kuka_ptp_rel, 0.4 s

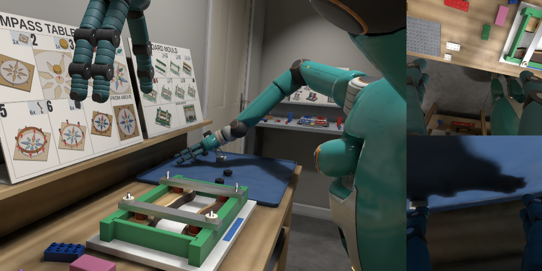R joints 104 89 -131 94 161 20 -124, 601 -516 891, 83 -8 -55, 16 98 10, 126, tips 0 -75 146, 12 74 147, -12 75 147. L joints 116 79 -67 83 -71 116 -54, 470 337 1199, 0 0 -100, 0 -100 0, 126, tips 0 75 145, 12 -74 147, -12 -74 147. Torso joints 457. Base. Camera 298 702 1218, 19 -96 -19, -98 -20 5

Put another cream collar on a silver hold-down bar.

R: PTP_REL {A1 1.77, A2 2.73, A3 -2.07, A4 5.35, A5 0.58, A6 2.87, A7 -2.19}
R: GRIP(126.0)
